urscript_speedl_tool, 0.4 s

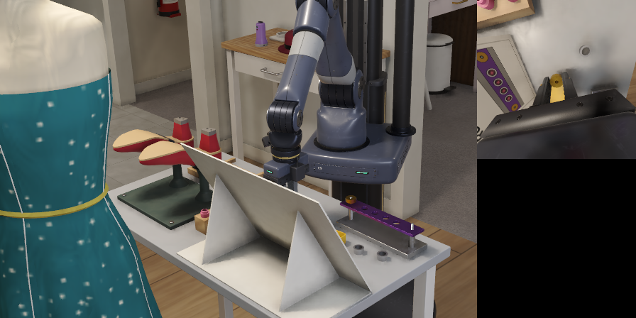R 72 800 1564, 0 100 1, 71 0 71, 24. Camera 1663, -2 40 92, 100 6 0

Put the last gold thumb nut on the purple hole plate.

speedl(in_tool([-0.214, 0.072, -0.049, 0.01, 0.00, -1.68]), a=5)
rq_move(255)
